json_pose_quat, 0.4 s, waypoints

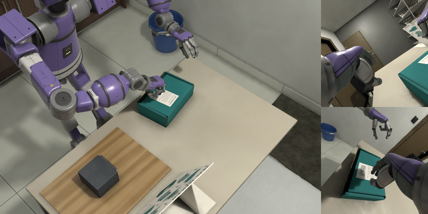R 427 145 937, 1 5 -100, 15 99 5, 14, tips 16 35 122, 23 64 124, 6 66 124, -10 41 64. L 419 406 975, 66 -10 -75, -74 12 -67, 52, tips 15 -13 124, 24 -80 125, 6 -80 125, -10 -40 66. Base. Camera 1214 -665 2246, -43 46 -78, 75 66 -3
{"right": {"position": [0.427, 0.145, 0.937], "rotation": [0.003, 0.076, 0.997, 0.026], "gripper": 0.014, "thumb": [0.016, 0.035, 0.122], "index": [0.023, 0.064, 0.124], "middle": [0.006, 0.066, 0.124], "ring": [-0.010, 0.041, 0.064]}, "left": {"position": [0.419, 0.406, 0.975], "rotation": [0.232, -0.607, 0.710, -0.271], "gripper": 0.052, "thumb": [0.015, -0.013, 0.124], "index": [0.024, -0.080, 0.125], "middle": [0.006, -0.080, 0.125], "ring": [-0.010, -0.040, 0.066]}, "base": [0.000, 0.000, 0.000]}

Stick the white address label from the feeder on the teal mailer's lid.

{"right": {"position": [0.419, 0.191, 0.903], "rotation": [0.000, 0.057, 0.998, 0.020], "gripper": 0.028, "thumb": [0.015, 0.025, 0.125], "index": [0.024, 0.069, 0.126], "middle": [0.006, 0.068, 0.125], "ring": [-0.010, 0.040, 0.066]}}
